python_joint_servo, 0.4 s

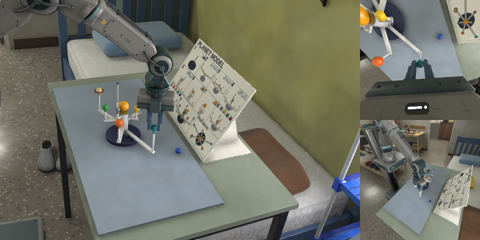R joints 25 48 16 83 -15 51 -76, 632 -155 147, -1 0 -100, 94 -33 -1, 19. Torso joints 583. Base. Camera 327 -1138 865, 31 77 -56, 95 -31 9
arm.servo_j([0.441, 0.831, 0.278, 1.456, -0.263, 0.897, -1.319])
arm.gripper.move(0.019)
torso.move(0.583)
base.move(0.000, 0.000, 0.000)

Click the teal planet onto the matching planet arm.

arm.servo_j([0.440, 0.837, 0.276, 1.457, -0.266, 0.890, -1.317])
arm.gripper.move(0.000)
